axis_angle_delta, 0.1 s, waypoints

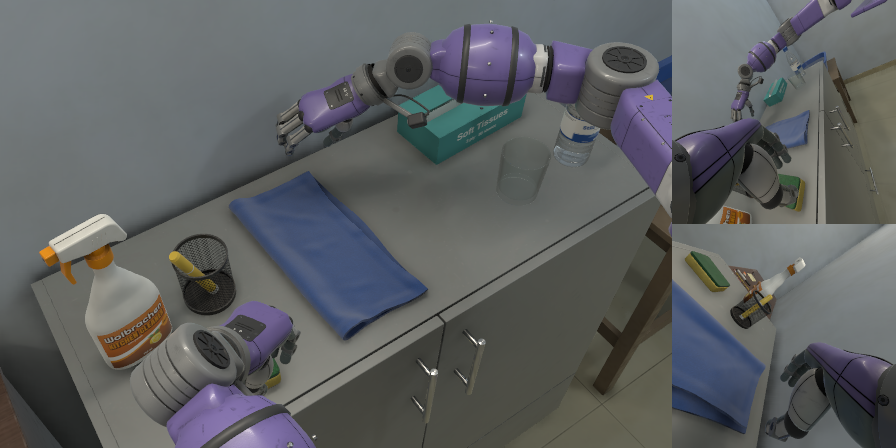R 623 -455 107, 40 -18 -90, 78 59 23, 56, tips 15 12 125, 21 82 125, 4 83 125, -12 83 121. L 564 -15 160, 5 -8 -100, 21 98 -7, 31, tips 15 -24 124, 24 -70 125, 6 -70 125, -10 -40 66. Camera 392 351 889, 15 -63 -76, -98 -21 -2

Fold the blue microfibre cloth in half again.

right position: 1.3 1.2 0.0; rotation: 0.16 0.24 -0.96 17.9; gripper: 5.6; thumb: 0.0 0.0 0.0; index: 0.0 0.0 0.0; middle: 0.0 0.0 0.0; ring: 0.0 -0.1 0.0
left position: 0.0 0.0 0.0; gripper: 3.2; thumb: 0.0 0.0 0.0; index: 0.0 0.0 0.0; middle: 0.0 -0.1 0.0; ring: 0.0 0.0 -0.1
